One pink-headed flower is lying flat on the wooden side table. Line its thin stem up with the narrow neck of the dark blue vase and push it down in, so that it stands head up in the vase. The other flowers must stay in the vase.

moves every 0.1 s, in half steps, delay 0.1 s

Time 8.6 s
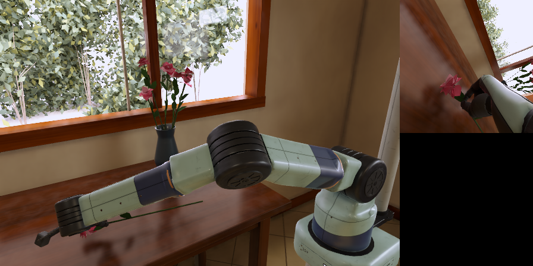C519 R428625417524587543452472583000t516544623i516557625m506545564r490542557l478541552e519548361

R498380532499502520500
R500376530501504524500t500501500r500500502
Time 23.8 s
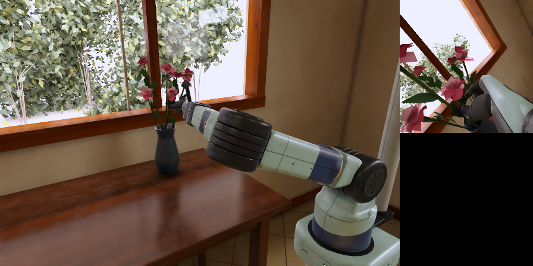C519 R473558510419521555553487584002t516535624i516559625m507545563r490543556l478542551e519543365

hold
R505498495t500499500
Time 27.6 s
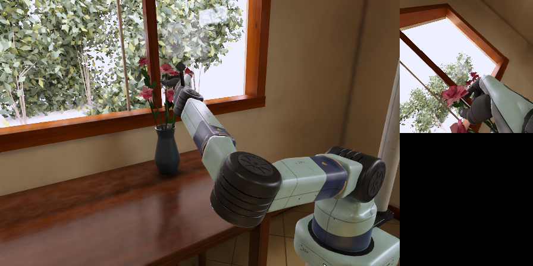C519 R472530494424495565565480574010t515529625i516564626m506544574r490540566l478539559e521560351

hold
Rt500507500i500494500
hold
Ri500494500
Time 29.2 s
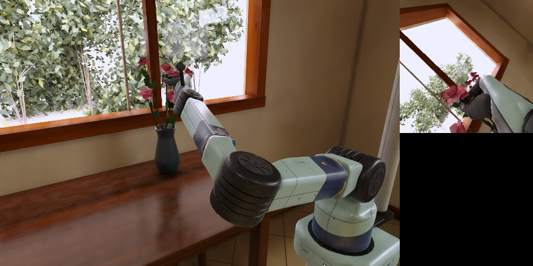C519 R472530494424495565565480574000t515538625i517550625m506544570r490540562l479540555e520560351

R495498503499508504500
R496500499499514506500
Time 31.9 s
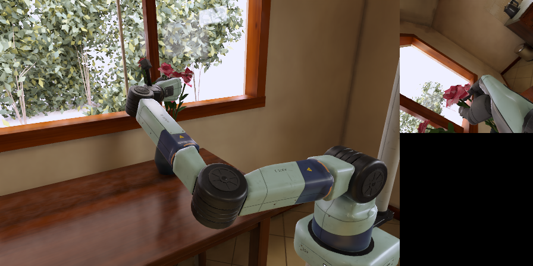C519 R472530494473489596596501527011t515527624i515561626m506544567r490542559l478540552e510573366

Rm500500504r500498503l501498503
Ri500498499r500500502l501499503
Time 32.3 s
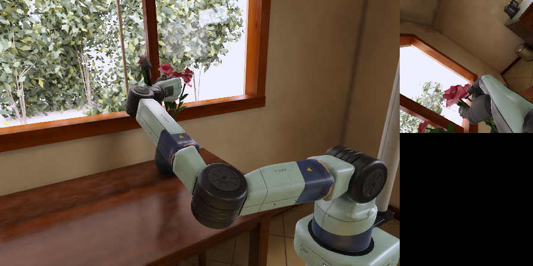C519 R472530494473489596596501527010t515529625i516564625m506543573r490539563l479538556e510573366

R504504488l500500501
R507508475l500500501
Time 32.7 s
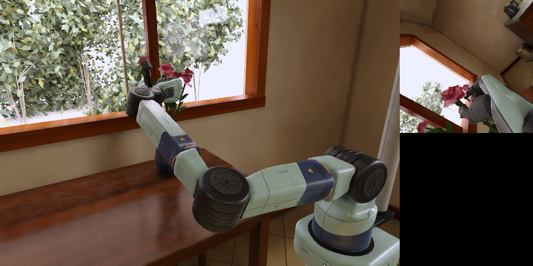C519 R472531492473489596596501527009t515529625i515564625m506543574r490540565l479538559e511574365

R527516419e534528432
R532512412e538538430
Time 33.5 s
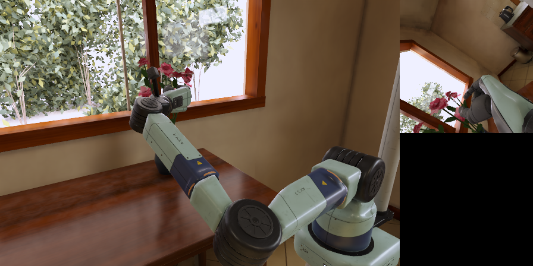C519 R480534471473489596596501527009t515529625i515564625m506543574r490541566l478539560e521582346

hold
R500500500
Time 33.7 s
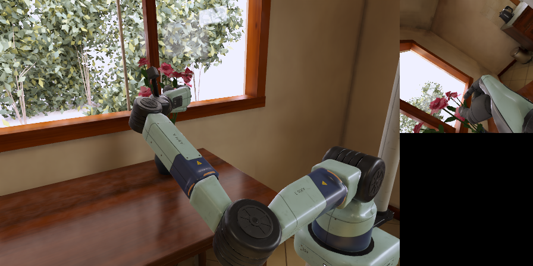C519 R480534471473489596596501527009t515529625i515564625m506543574r490541566l478539560e521582347

hold
hold
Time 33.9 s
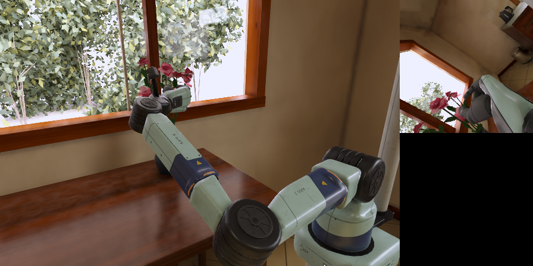C519 R480534471473489596596501527009t515529625i515564625m506543574r490541566l478539560e521582347

hold
hold
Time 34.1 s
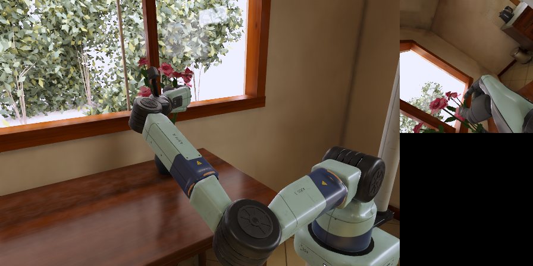C519 R480534471473489596596501527009t515529625i515564625m506543574r490541566l478539560e521582347

hold
hold
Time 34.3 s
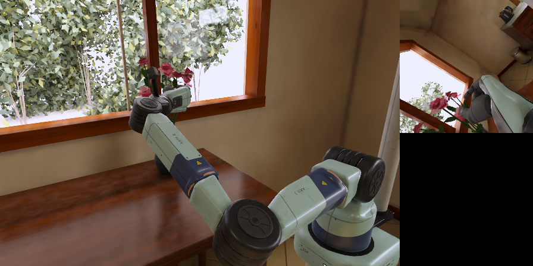C519 R480534471473489596596501527009t515529625i515564625m506543574r490541566l478539560e521582347

done
